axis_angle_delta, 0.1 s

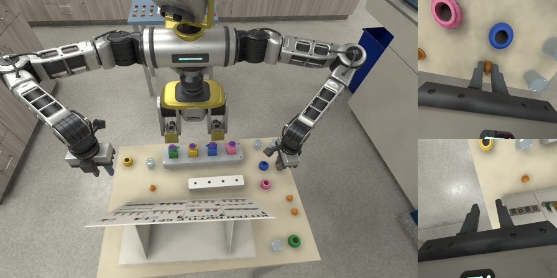R 397 -283 985, 0 0 -100, -2 100 0, 34. L 333 326 856, 0 0 -100, -100 -2 0, 16. Base. Camera 747 8 1614, -59 6 -81, 7 100 2

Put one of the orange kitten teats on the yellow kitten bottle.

left position: -0.1 -1.0 1.5; gripper: 0.9
base: 0.0 0.0 0.0
